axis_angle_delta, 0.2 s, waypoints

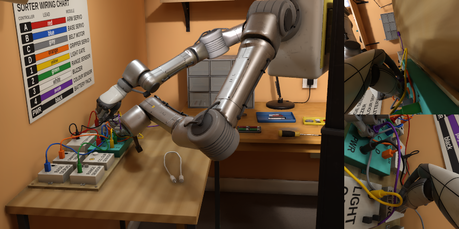R 735 218 58, 49 -9 -87, 19 98 0, 0, tips 19 45 122, 20 55 123, 7 48 68, -11 46 60. L 602 292 53, 89 -8 -46, 5 100 -8, 0, tips 18 -41 121, 19 -62 124, 7 -49 68, -11 -46 60. Base. Camera -345 1419 545, 52 -81 -28, -85 -53 -4

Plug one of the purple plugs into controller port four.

right position: 0.1 0.0 0.0; rotation: -0.17 0.28 -0.94 0.8; gripper: 0.1; thumb: 0.5 3.1 -1.9; index: 0.6 -2.7 -2.1; middle: 0.0 0.0 0.0; ring: 0.0 -0.1 0.1
left position: -0.1 0.0 -0.9; rotation: 0.11 0.96 -0.24 0.3; gripper: 0.0; thumb: 0.3 -3.0 -1.5; index: 0.6 3.0 -2.1; middle: 0.0 0.1 0.1; ring: 0.0 0.0 0.1
base: 0.0 -0.1 0.0
